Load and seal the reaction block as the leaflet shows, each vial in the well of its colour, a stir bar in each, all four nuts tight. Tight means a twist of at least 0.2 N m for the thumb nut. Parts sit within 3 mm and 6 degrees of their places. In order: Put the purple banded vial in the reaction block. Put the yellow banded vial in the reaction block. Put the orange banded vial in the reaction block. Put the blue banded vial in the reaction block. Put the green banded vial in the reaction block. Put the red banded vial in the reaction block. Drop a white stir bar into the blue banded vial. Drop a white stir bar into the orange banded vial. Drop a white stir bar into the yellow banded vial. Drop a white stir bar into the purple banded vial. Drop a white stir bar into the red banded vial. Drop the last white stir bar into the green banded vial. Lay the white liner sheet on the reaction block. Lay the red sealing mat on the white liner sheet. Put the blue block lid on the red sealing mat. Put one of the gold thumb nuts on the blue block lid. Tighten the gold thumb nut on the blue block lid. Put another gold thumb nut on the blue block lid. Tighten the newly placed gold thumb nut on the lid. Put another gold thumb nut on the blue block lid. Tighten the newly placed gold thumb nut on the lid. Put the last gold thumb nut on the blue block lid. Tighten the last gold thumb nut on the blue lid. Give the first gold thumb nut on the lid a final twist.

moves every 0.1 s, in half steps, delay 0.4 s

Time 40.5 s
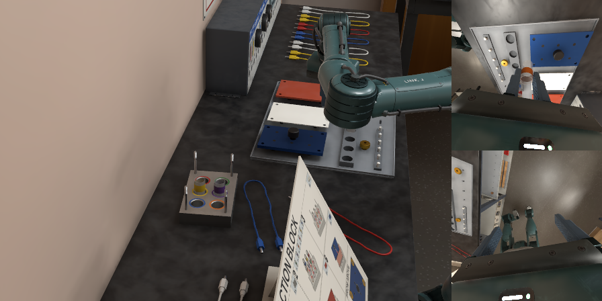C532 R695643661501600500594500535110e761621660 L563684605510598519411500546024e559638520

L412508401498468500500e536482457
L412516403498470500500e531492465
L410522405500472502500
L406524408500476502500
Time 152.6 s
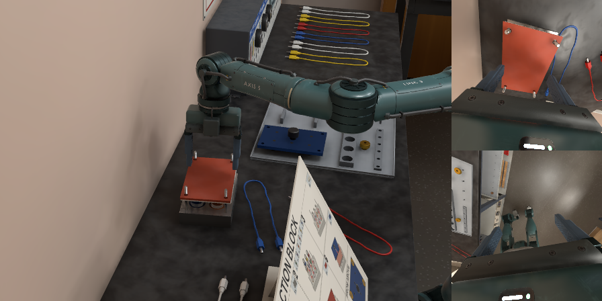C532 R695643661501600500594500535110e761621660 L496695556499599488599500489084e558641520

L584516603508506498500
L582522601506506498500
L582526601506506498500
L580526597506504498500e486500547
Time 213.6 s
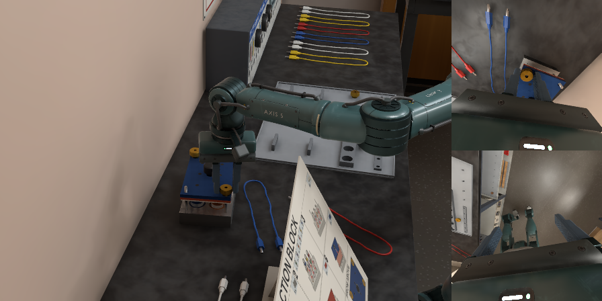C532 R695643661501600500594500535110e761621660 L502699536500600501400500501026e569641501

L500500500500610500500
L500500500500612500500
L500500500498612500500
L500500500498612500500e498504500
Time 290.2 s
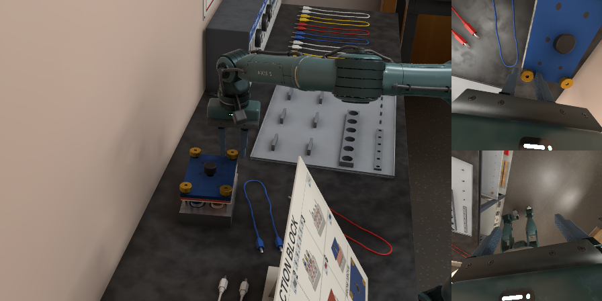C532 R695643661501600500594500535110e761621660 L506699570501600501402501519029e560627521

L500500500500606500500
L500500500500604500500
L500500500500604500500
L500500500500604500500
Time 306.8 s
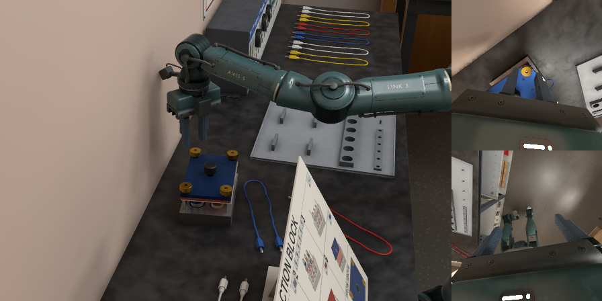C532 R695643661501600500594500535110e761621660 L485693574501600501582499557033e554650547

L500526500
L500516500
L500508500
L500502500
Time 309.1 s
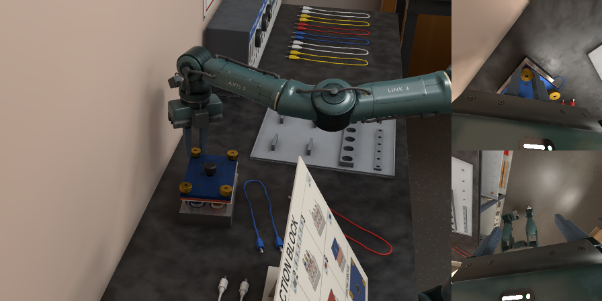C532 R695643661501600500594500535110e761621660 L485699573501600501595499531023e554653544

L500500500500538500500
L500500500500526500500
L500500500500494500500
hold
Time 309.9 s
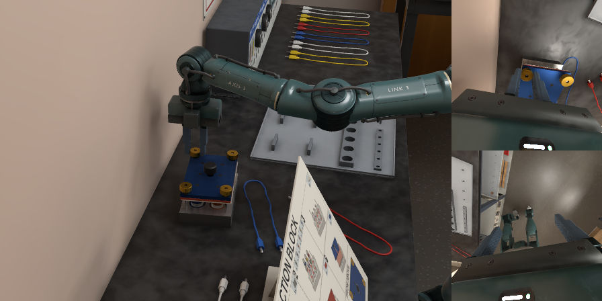C532 R695643661501600500594500535110e761621660 L485699573501600501599499485023e554653544

L500500500500518500500
L500500500500516500500
hold
hold
L500500500500502500514
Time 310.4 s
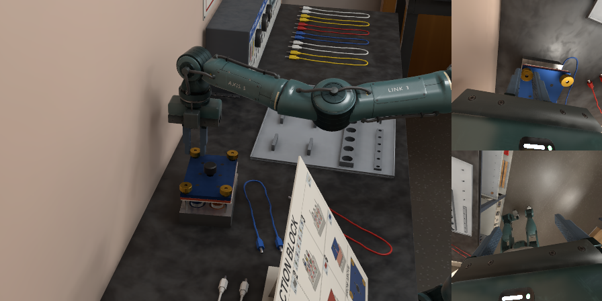C532 R695643661501600500594500535110e761621660 L485699573501600501598499482023e554653544

L500500500500502500511
hold
hold
hold
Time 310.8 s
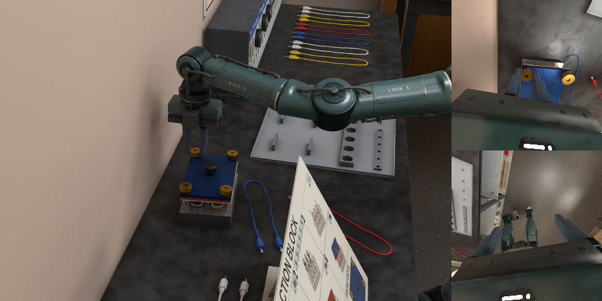C532 R695643661501600500594500535110e761621660 L485699573501600501597499478025e554653544

hold
L500490500
L500478498
L506466488498496500500
L509458474500488500500
L508458442500476500500
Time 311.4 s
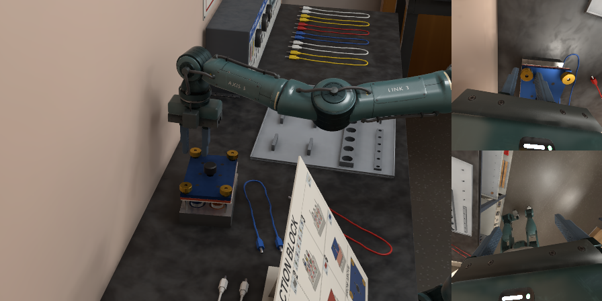C532 R695643661501600500594500535110e761621660 L485699573501600501597499477034e554652544

L505460412500464500500
L500458392500454500500
L495452384500448500500
L491450380500446500500
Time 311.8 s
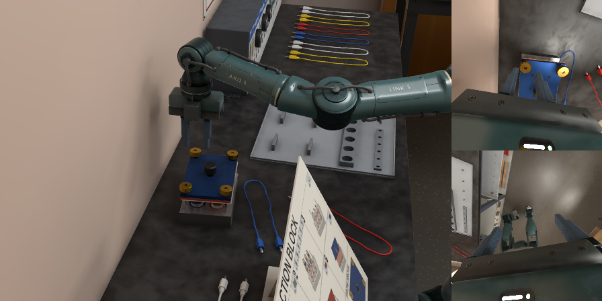C532 R695643661501600500594500535110e761621660 L486693570501600501598499481034e554650540

L490456388500450500500
L499476416500460500500
L510496446500472500500
L516502459500480500500
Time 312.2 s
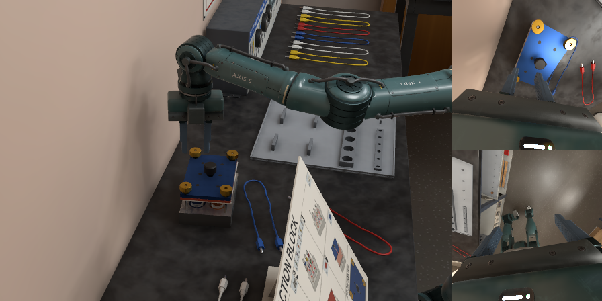C532 R695643661501600500594500535110e761621660 L486684548500600501599499514034e557640525

L517502463500482498500e521468471
L521510473500478500500
L536534509498476500500
L554556540500474500500
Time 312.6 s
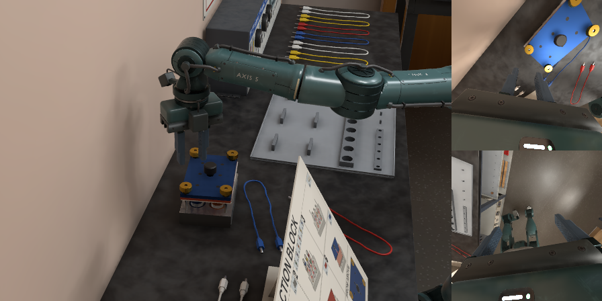C532 R695643661501600500594500535110e761621660 L486678529500600501590499543034e560632519

L556560552500478498500
L546550548502484498500
L529534535502492500500
L519520521
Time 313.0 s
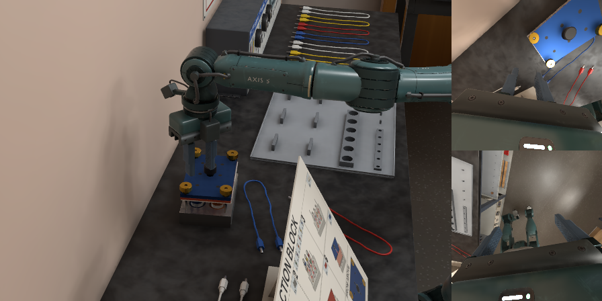C532 R695643661501600500594500535110e761621660 L491681525500600501582500557034e565625510

L508508512500500500500
hold
hold
hold
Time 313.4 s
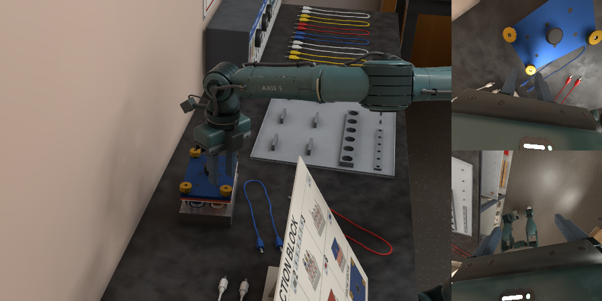C532 R695643661501600500594500535110e761621660 L501692535500600501574499567034e569623506

hold
L502506498
L504512494
L504522494500498500500
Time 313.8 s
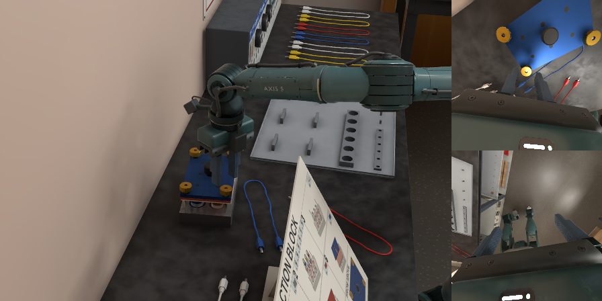C532 R695643661501600500594500535110e761621660 L502693536500600501574499567034e569623505

L502528498
L500526502
L500518502
hold
L500502500
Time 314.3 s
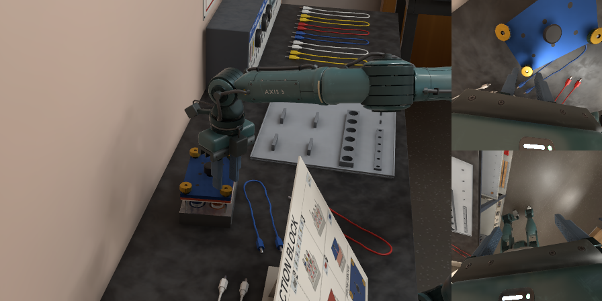C532 R695643661501600500594500535110e761621660 L502695535500600501574499567034e569623505

L500500500
L500500500500500500478
hold
hold
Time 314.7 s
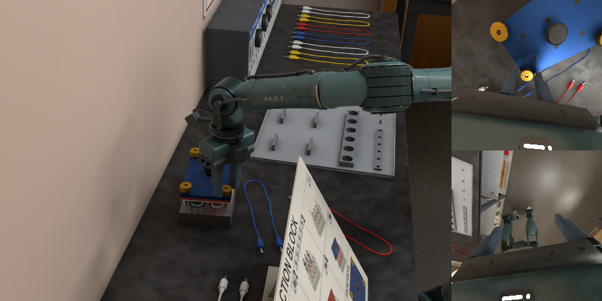C532 R695643661501600500594500535110e761621660 L502699536500600501574499567034e568624506

hold
hold
hold
hold
hold
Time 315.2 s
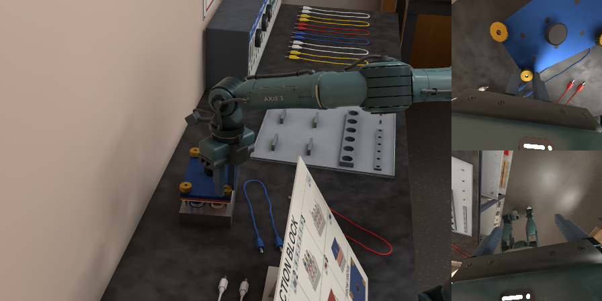C532 R695643661501600500594500535110e761621660 L502699536500600501574499567024e568624506

L500500500500530500500
L500500500500556500500
L500500500500542500500
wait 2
L500500498500502500514
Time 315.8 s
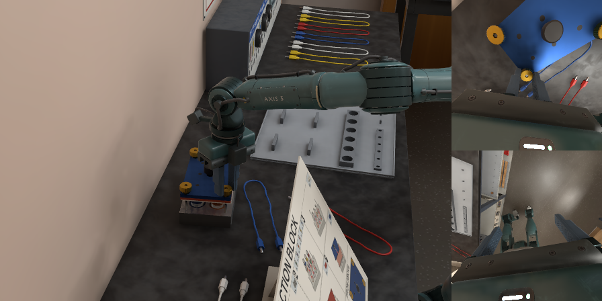C532 R695643661501600500594500535110e761621660 L502699536500600501583499556024e568624505

L500500498500502500510
hold
hold
hold
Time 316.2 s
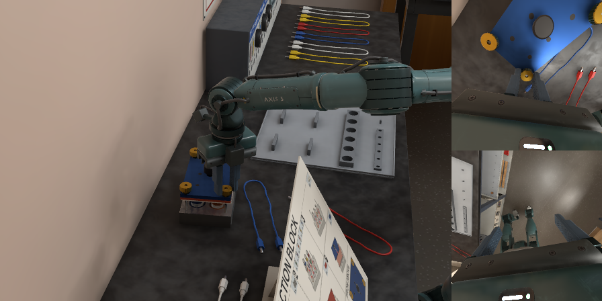C532 R695643661501600500594500535110e761621660 L502699536500600501589499546024e568624505

hold
L500494502
L500482500
L502464500
L504448498
L510434496
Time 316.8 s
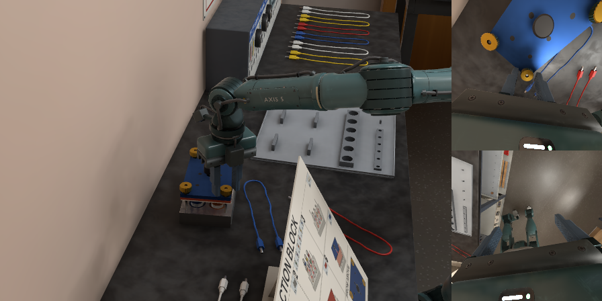C532 R695643661501600500594500535110e761621660 L502699536500600501589499545034e568624505

L516426493
L518430491
L516442493
L510462498
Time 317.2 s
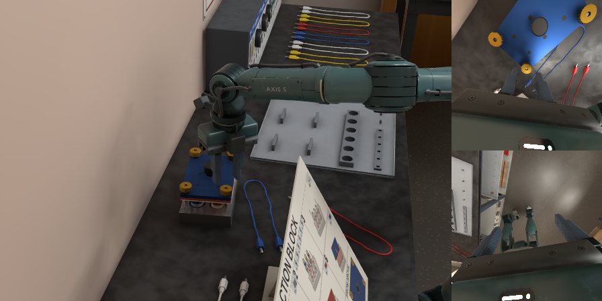C532 R695643661501600500594500535110e761621660 L503690535500600501589499545034e570622504

L506478498
L502490498
hold
L500500500
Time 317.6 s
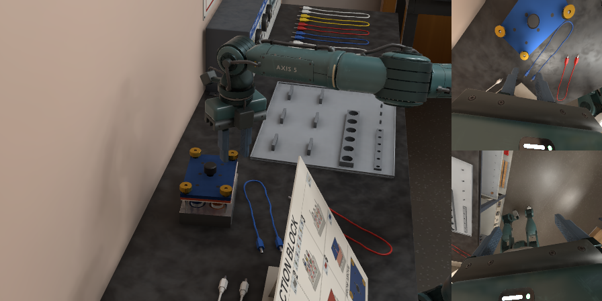C532 R695643661501600500594500535110e761621660 L506677534500600501589499545034e574618501

hold
hold
hold
hold
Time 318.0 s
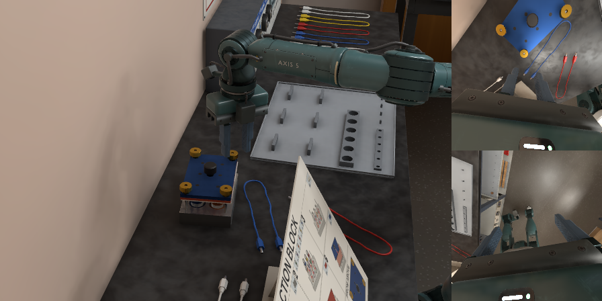C532 R695643661501600500594500535110e761621660 L507675533500600501589499545034e575617500

hold
hold
hold
hold
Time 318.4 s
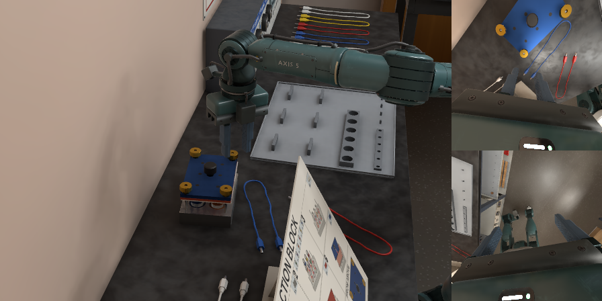C532 R695643661501600500594500535110e761621660 L507675533500600501589499545034e575617500

hold
hold
hold
hold
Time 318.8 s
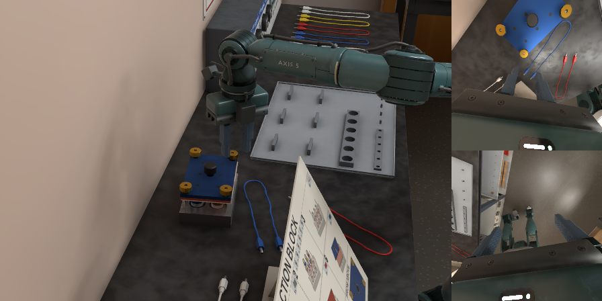C532 R695643661501600500594500535110e761621660 L507675533500600501589499545034e575617500

done
